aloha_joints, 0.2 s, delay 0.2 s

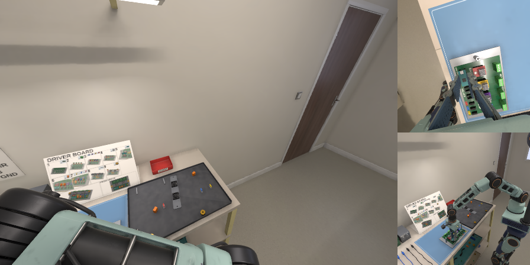R joints -63 54 -14 78 15 50 135, 377 483 62, 0 0 -100, 100 -1 0, 20. Torso joints 441. Base. Camera 1 95 742, 78 -38 -51, -44 -90 0
[-1.103, 0.940, -0.250, 1.362, 0.260, 0.872, 2.363, 0.14, 0.441, 0.000, 0.000, 0.000]

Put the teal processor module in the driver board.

[-1.105, 0.959, -0.250, 1.365, 0.261, 0.848, 2.364, 0.00, 0.441, 0.000, 0.000, 0.000]
